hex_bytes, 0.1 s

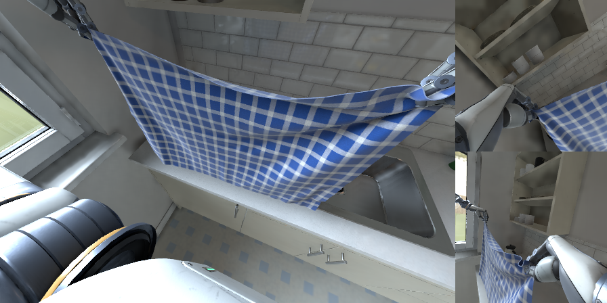R 250 103 171, -65 71 26, -20 -50 84, 0, tips 15 41 125, 22 50 126, 4 48 126, -12 47 122, -27 49 109. L -291 98 393, 22 92 32, -35 38 -86, 0, tips 15 -47 124, 28 -50 126, 3 -49 126, -13 -47 122, -28 -49 109. Head 22 52. Camera 1526, 0 79 61, 100 0 0

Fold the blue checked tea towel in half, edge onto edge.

800800800800800800FFE800800800800800800800800800800800800800800800800800800800800800FFF800800800800800800800800800800800800800800800800800
